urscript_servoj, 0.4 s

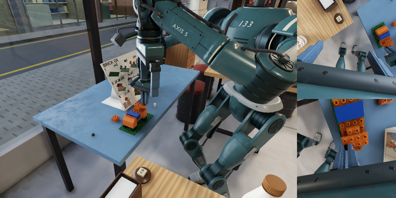R joints 65 33 -80 97 -111 88 18, 453 -123 117, 0 0 -100, 70 -72 0, 8. L joints 85 30 -61 84 83 -116 51, 512 169 359, 0 0 -100, 0 -100 0, 110. Torso joints 377. Base. Camera 634 619 575, -23 -84 -50, -97 26 0
servoj([1.1405, 0.5752, -1.4041, 1.6883, -1.9330, 1.5353, 0.3143]) # right
rq_move(236) # right
servoj([1.4903, 0.5222, -1.0682, 1.4664, 1.4419, -2.0210, 0.8967]) # left
rq_move(0) # left
set_torso([0.377])
set_base([0.000, 0.000, 0.0000])

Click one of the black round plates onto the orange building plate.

servoj([1.1320, 0.5671, -1.4101, 1.6697, -1.9392, 1.5242, 0.3062]) # right
rq_move(255) # right
servoj([1.4908, 0.5205, -1.0691, 1.4619, 1.4410, -2.0208, 0.8942]) # left
